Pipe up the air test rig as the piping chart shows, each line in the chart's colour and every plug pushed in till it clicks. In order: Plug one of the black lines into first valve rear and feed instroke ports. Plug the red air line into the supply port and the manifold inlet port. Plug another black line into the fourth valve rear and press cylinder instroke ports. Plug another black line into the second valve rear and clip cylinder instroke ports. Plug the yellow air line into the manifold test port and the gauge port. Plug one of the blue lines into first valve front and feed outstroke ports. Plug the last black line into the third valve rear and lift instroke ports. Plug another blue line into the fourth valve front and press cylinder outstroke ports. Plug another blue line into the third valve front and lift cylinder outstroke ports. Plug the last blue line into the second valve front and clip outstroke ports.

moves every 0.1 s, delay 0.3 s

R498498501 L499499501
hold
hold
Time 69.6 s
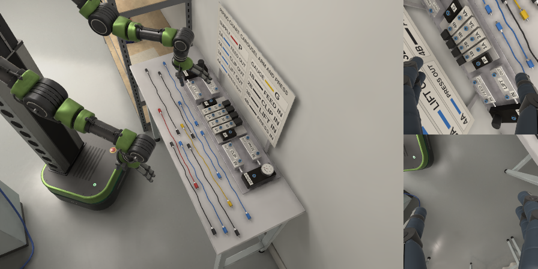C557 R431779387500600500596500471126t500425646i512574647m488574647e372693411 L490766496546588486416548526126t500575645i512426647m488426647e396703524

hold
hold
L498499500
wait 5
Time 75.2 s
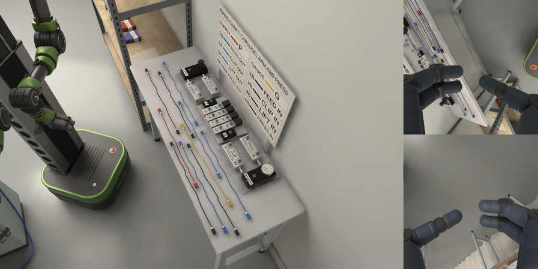C557 R327768321519595475592474470021t500480630i512519631m488519631e310724412 L360768432561579501422559522020t500519630i512482630m488482630e336723513

hold
R499499501
hold
R499501501 L499501501
R499506501e500507500 L499507501e500507499
R499515501e500516500 L499515501e500516499
R499524502e500524500 L499525502e500524499
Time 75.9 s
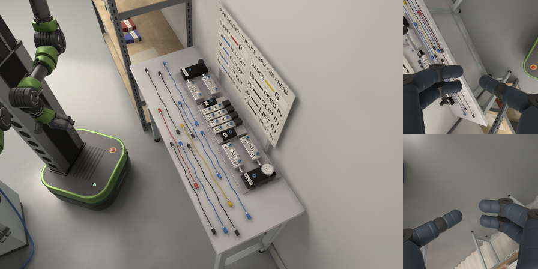C557 R327768321519595475592474470021t500480630i512519631m488519631e310724412 L360768432561579501422559522020t500519630i512482630m488482630e336723514

R499532501e500528500 L500532502e500527500
R500533501e500528500 L500533501e500528500
R500530501e500528500 L500531501e500528499
R500528501e500528500 L499529501e500528499
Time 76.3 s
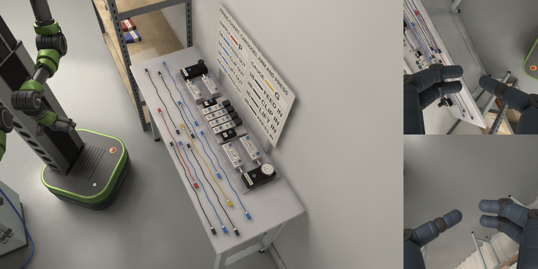C557 R326775321519595475592474470021t500480630i512519631m488519631e310730413 L360775432561579501422559522020t500519630i512482630m488482630e336729514

R499526502e500528500 L499526501e500528499
R499526502e500528500 L499527502e500528499
R499526501e500528500 L499526502e500528499
R499524501e500528499 L499525501e500528499
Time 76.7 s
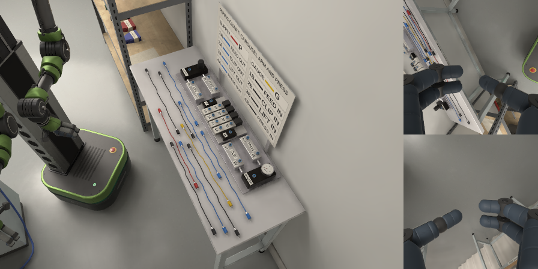C557 R327785321519595475592474470021t500480630i512519631m488519631e310739413 L360785432561579501422559522020t500519630i512482630m488482630e336738514

R499519501e500526498 L500519501e500526498
L500511501
hold
hold
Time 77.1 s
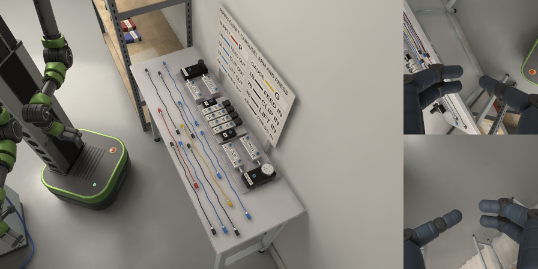C557 R326793321519595475592474470021t500480630i512519631m488519631e310748413 L360793432561579501422559522020t500519630i512482630m488482630e336747514

hold
B501500501
R500500501 L499500501 B504497507
B511492518
B520486530
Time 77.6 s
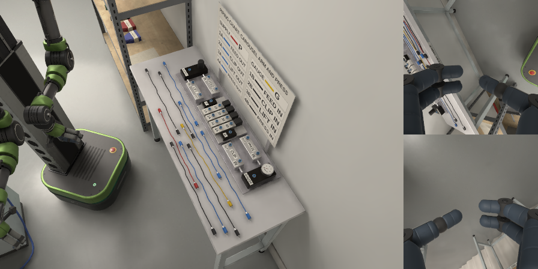C557 R326794321519595475592474470021t500480630i512519631m488519631e310751413 L360794432561579501422559522020t500519630i512482630m488482630e336749514

B528481542
B535477552
B541474561
B547471569
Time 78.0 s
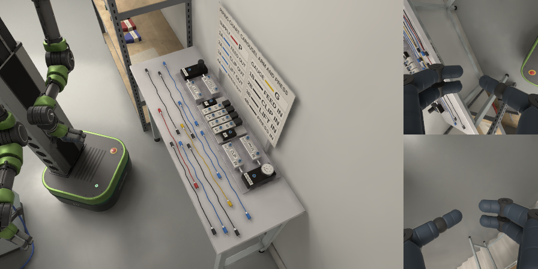C557 R341794319521595476593473476021t500480630i512519631m488519631e322750406 L367794431561579505421560517020t500519630i512482630m488482630e340749509

B550469575
B553468579
B554468580
B554468580
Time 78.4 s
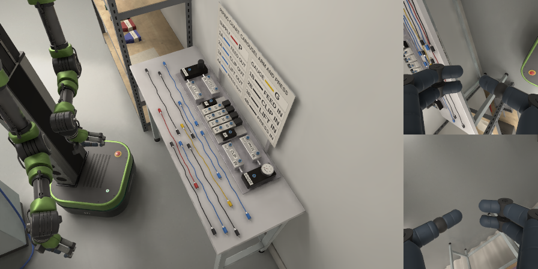C557 R388794313525595481596474494021t500480630i512519631m488519631e354750396 L393794429559579516419559502020t500519630i512482630m488482630e352749501

B552468578
B549469574
B545472568
B540475560
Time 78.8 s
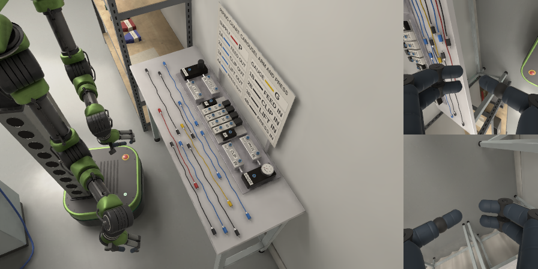C557 R446795320528595487595474516021t500480630i512519631m488519631e394751393 L425794433553579529421559483020t500519630i512482630m488482630e368749494

B534479551
B526483540
B518488528
B510493516
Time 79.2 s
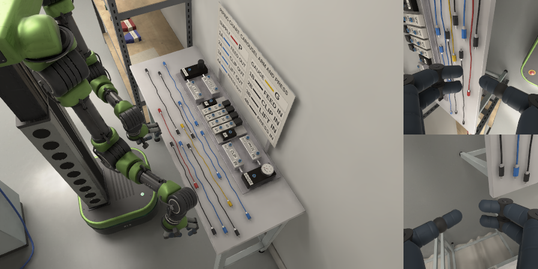C557 R492795335530595492590474534021t500480630i512519631m488519631e425751397 L449795443547580539426559468020t500519630i512482630m488482630e381750492

hold
hold
hold
hold
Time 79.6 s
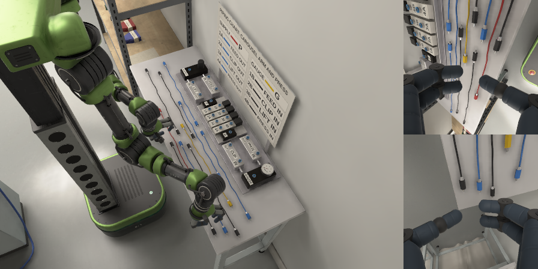C557 R508795343531595495588474540021t500480630i512519631m488519631e434751399 L458795448544580542428559463020t500519630i512482630m488482630e385750492

hold
R501506499 L502506500499500503500
R501514498 L503514499497500506500
R502526495500501500500 L506526497495501511500
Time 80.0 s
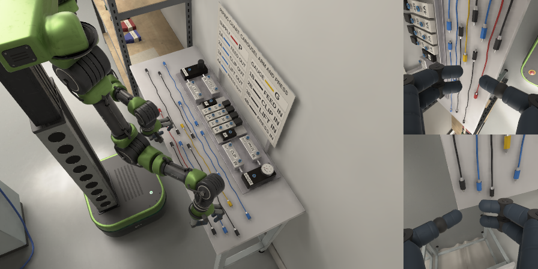C557 R507794343531595495588474540021t500480630i512519631m488519631e434750399 L457794448544579542428559463020t500519630i512482630m488482630e385749491

R504537493 L509536496493501515500
R505543492500502499500 L511543495491501519500
R505545493 L512544495490501520500
R503537495 L509536497491501517500
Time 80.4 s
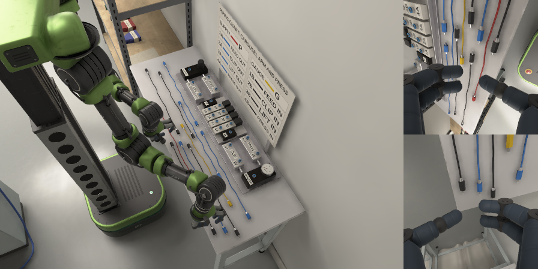C557 R508800342531595495588474540021t500480630i512519631m488519631e435750398 L459800447538584539424552462020t500519630i512482630m488482630e389748490

R501526497 L505526498493501513500
R500514499 L501514500
L499506500
R499501500 L499501501499500501500
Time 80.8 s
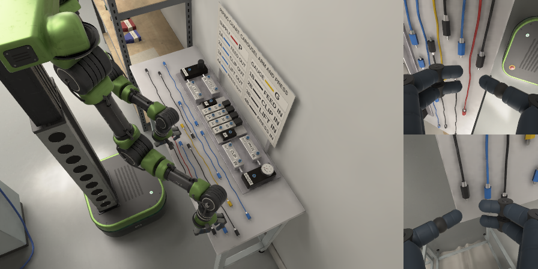C557 R511814340531595494588474539021t500480630i512519631m488519631e436750397 L462813445520593531415532459020t500519630i512482630m488482630e398744487

hold
hold
R500512504500500507500 L498513504494500504500t500499500
R501523507499500513500t500504498i500498499m500498499 L497524506490500508500t500497498i500502499m500502499
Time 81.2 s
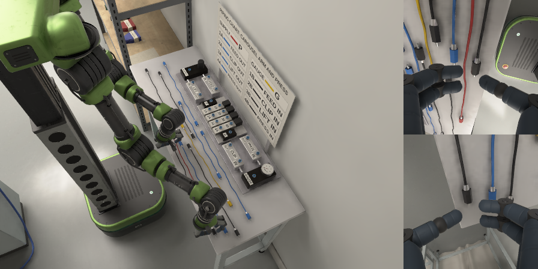C557 R511816340531595494588473539021t500480630i512519631m488519631e437749397 L462816445516595528413527458020t500519630i512482630m488482630e400743486

R501526508499500513500t500502500i500498500m500498500 L497527507490499508500t500499500i500501500m500501500
R501519505t500504498i500497499m500497499 L498521504t500496498i500503499m500503499
R497510501t500507496i500494497m500494497 L495511499497500502500t500494497i500505498m500505498
R494504499500500501500t500500501i500499500m500499500 L490505496498500501500t500500501i500500501m500500501
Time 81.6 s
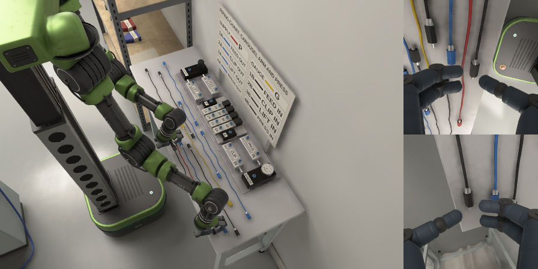C557 R511821341524597494590480539019t500482629i512518630m488518630e442748395 L462820446511597522412520457018t500518629i512482630m488482630e402743488

R492501498t500498502i500501501m500501501 L486501495i500499501m500499501
R492500498499500501500 L486501495500500501500
R494500500495500503500 L491501496500500506500
R497501501492501506500 L496502497501500511500t500501500
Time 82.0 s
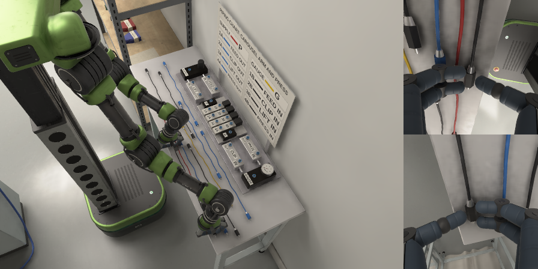C557 R510825341519598493591485539012t500486628i512514629m488514629e443747394 L460825445507598518412515456013t500515628i512485630m488485630e401743488

R499501502492501506500 L500501498
L501500499500500507500
hold
hold
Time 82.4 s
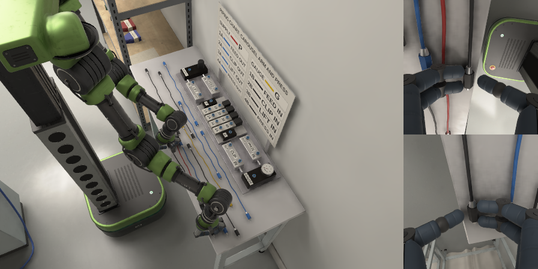C557 R509825341515598488592491539017t500483630i512516630m488516630e444747395 L458825444501598519411509456017t500517630i512484630m488484630e405740485

Rt500499500
hold
hold
hold
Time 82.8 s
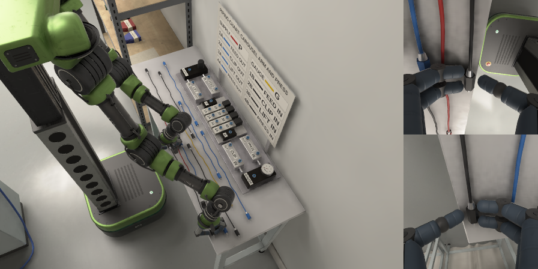C557 R509825341512598485592494539017t500483629i512516631m488516630e444747396 L458825444497598518411505456017t500518630i512484630m488484630e407739485

R499499501t500505500i500495500m500495500 Lt500495500i500505500m500505500
R500500502 L499500501
Rt500501500i500495500m500495500 L500501501t500495500i500505500m500505500
R501501502t500499499i500495500m500495500 Lt500495500i500505500m500505500
R502501502i500495500m500495500 L501501502t500499500i500501500m500501500
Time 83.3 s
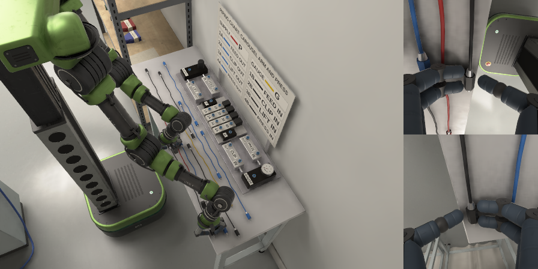C557 R509825341512598485592494539015t500483630i512515631m488515631e444747396 L458825444496598518411505456013t500516630i512485631m488485631e407739485

Ri500499500m500495500 Lt500496498i500502499m500502499
R500499501500500499500i500501500m500495500 L500500501501500499500t500496497
R499496502501500498500t500505498i500498499m500498499 L499497500501500498500
R498488503503500494500t500513493i500492496m500494496 L499488499503500494500t500497498
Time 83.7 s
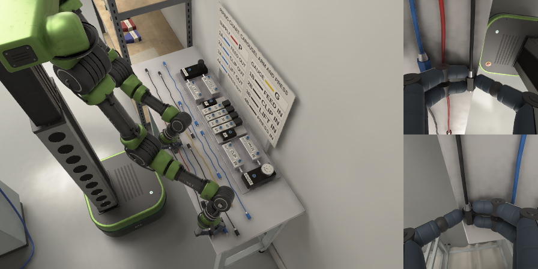C557 R509825341512598485592494539011t500481630i512509630m488509631e445747395 L458825444497598518411505456008t500513630i512488631m488489631e408739485

R497479504504500491500t500519487i500487492m500490492 L499479498504500491500
R497474504505500489500t500520486i500488492m500489492 L499475497505500489500t500496498i500504498m500504498
R496475504504500490500t500516491i500485491m500486491 L499476497505500490500
R497483502503500492500t500514492i500486491m500486491 L499484498504499492500t500495498
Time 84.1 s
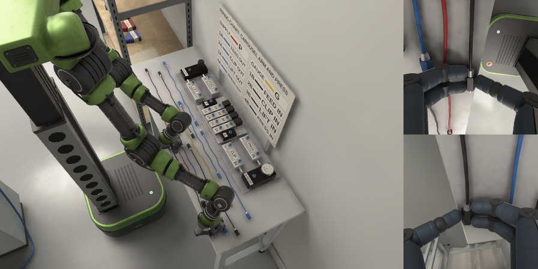C557 R509824342516598487592491539006t500484628i512508630m488507630e441748397 L459824444500598520411509456007t500512629i512488631m488488631e405741485

R498491501 Lt500495497i500505497m500505497
Ri500485490m500485490 Lt500494497
L500499500i500506497m500506497
Lt500493497
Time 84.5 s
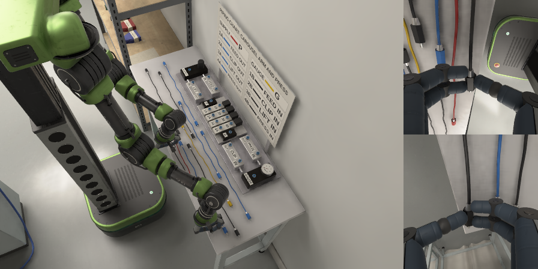C557 R509817343526596491590479538003t500488625i512508631m488508631e436750398 L459817443510596525413520456006t500512629i512488631m488489631e400743486

hold
R498501500499500501500 Lt500493496i500507496m500507496
R499505500498500504500
R500510499497500506500 Lt500492495i500508495m500509495
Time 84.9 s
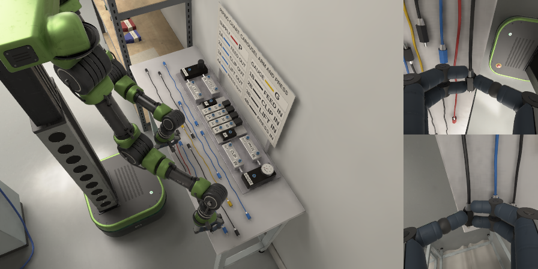C557 R509817343527596491590478538003t500488625i512508631m488508631e436750399 L459817443511596526413521456006t500511629i512488631m488489631e400743486

R501515498496500509500
R502517497496500509500 Lt500490494i500509495
R501517497496500509500
R500512498497500507500
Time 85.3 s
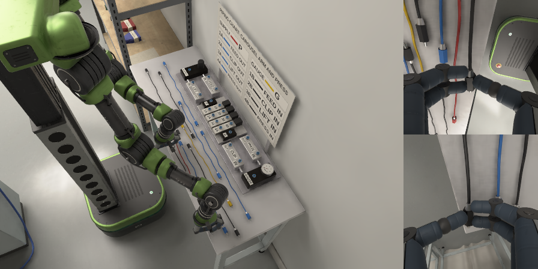C557 R509819342523597489591483538003t500488625i512508631m488508631e439749398 L459817443511596526413521456005t500511628i512489630m488489631e400743486

Lt500490493i500509495m500510494
hold
Lt500489493i500510495m500511494
hold
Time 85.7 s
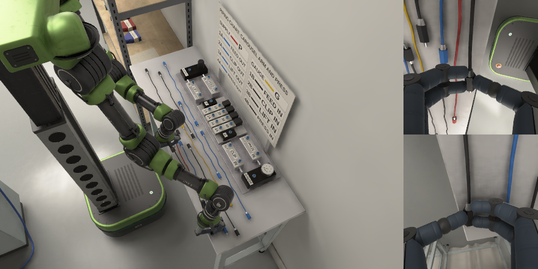C557 R509824341513598486592493539003t500488625i512508631m488508631e444747396 L459817443511596526413521456004t500510628i512489630m488489631e400743486

Lt500489493i500511494m500512493
Lt500490494m500511493
Rt500509495i500491493m500491493 Li500510494
Rt500500501i500502498m500502498
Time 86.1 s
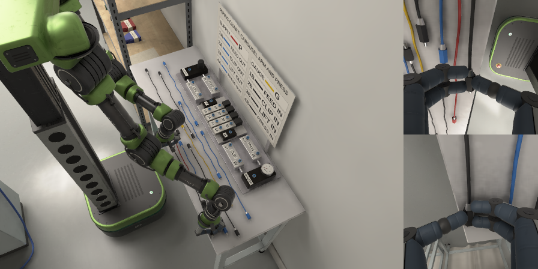C557 R509825341512598485592494539003t500488625i512508631m488508631e444747396 L459817443511596526413521456003t500509627i512489630m488489631e400743486

R499499500t500494504i500509500m500510500
Rt500492504i500510500m500511500
Rt500492503i500510500m500511500
Rt500496501i500505500m500505500
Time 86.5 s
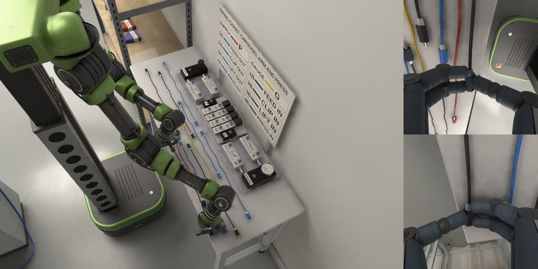C557 R509825341512598485592494539005t500487626i512510630m488509630e444747396 L459817443511596526413521456003t500509627i512489630m488489631e400743486

Rt500499500i500501500m500501500
Rt500501500
hold
hold
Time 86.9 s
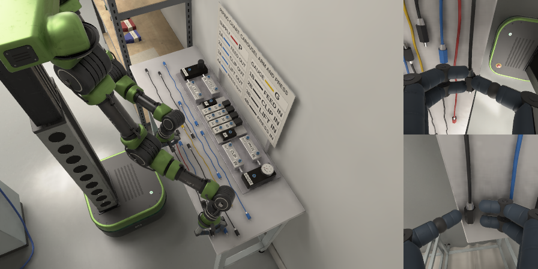C557 R509825341512598485592494539022t500480629i512519630m488519631e444747396 L459817443511596526413521456003t500509627i512489630m488489631e400743486

R499497501500500498500
R499494500501500497500
R498489500503500494500
R497485499504500491500
R497483499505500489500
R497482498505500489500
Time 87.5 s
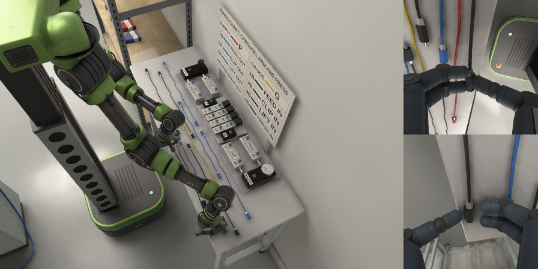C557 R509824341515598486592491539021t500481629i512519630m488519631e443747396 L459817443511596526413521456003t500509627i512489630m488489631e400743486

R497483499504500490500
R498485499503500492500
R498490500502500494500
R499494500
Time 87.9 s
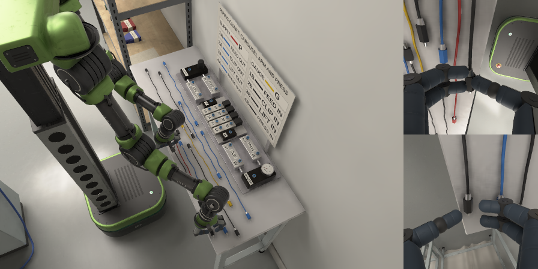C557 R509818341526596491590479538021t500481629i512519630m488519631e437749397 L459817443511596526413521456003t500509627i512489630m488489631e400743486

hold
hold
hold
R499507501499504505500t500502500i500499500m500499500
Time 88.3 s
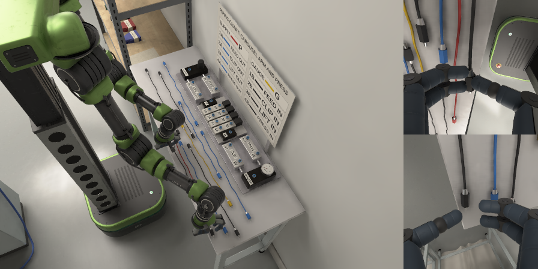C557 R509816341531595493589474538021t500481629i512519630m488519631e435750398 L459817443511596526413521456003t500509627i512489630m488489631e400743486

R500514502497509510500t500506497i500496498m500496498
R500518502496511513500t500502499i500498499m500498499
R501517502495510513500t500506497i500495498m500495498
R499514501496506511500t500498502i500500501m500500501
R499511501497503509500
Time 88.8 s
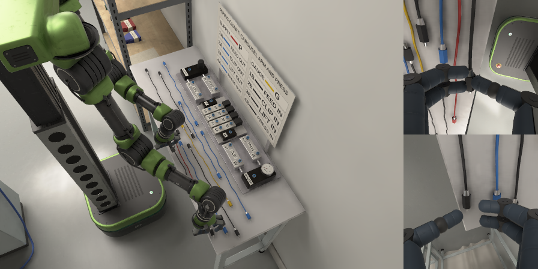C557 R509819341525596490592480533016t500484628i512517630m488517630e439749396 L459817443511596526413521456003t500509627i512489630m488489631e400743486

R497507500
R498505500
R497504501
hold
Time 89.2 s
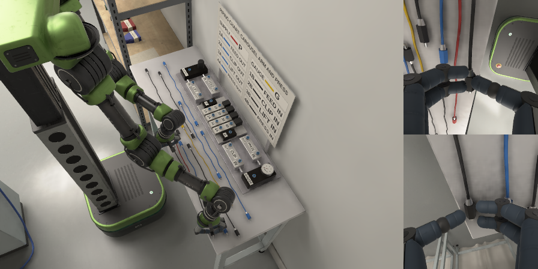C557 R509824341512598485596492527015t500483629i512516630m488516630e446746394 L460817443511596526413521456003t500509627i512489630m488489631e400743486

hold
hold
hold
hold
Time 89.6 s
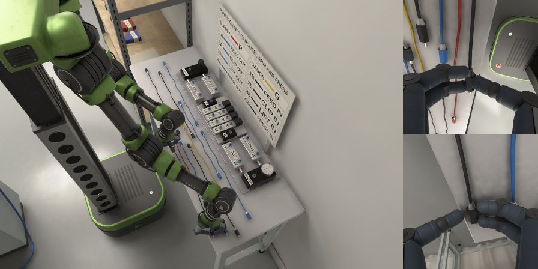C557 R508825341511598484596494527016t500483630i512516630m488516630e446746394 L459817443511596526413521456003t500509627i512489630m488489631e400743486

R500500500t500505500i500495500m500495500
hold
R501501501t500505500
R501501501i500498500m500498500
Rt500503498i500498499m500498499
L499499500
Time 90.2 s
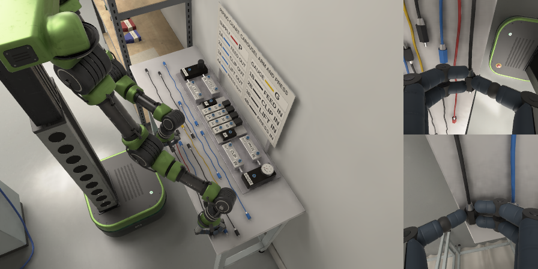C557 R509825341511598484596494527009t500486629i512513630m488513631e446746394 L459817443511596526413521456003t500509627i512489630m488489631e400743486

R500500501t500504498i500497499m500497499
R500496501500500498500t500503499m500497499
R499488502502500494500
R498479503503500490500
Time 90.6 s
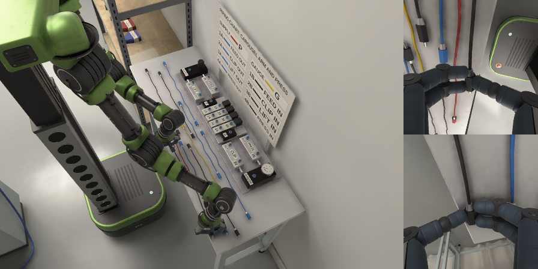C557 R509825341511598484596494527008t500487629i512512630m488512630e447746394 L459817443511596526413521456003t500509627i512489630m488489631e400743486

R496475504503500488500t500503498i500497498m500497498
R496476504503500489500t500504498
R497483503502500492500t500505498i500496498m500496498
Rt500505498
